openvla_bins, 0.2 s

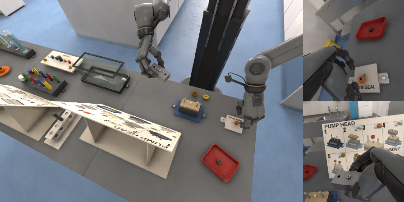R 24 -121 597, 57 74 35, -65 67 -35, 32, tips 16 21 124, 25 69 125, 6 69 125, -14 42 56. L 372 75 623, 9 53 84, -5 -84 54, 16, tips 17 -24 108, 26 -69 109, 6 -44 75, -13 -40 66. Base. Camera 1420, -8 -53 -85

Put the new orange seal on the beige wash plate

128 128 128 128 128 128 46 127 119 132 128 133 130 128 132 130 128 128 128 128 128 128 128 128 128 42 128 128 128 128 128 128 128 128 128 128 128 128 128 128 128
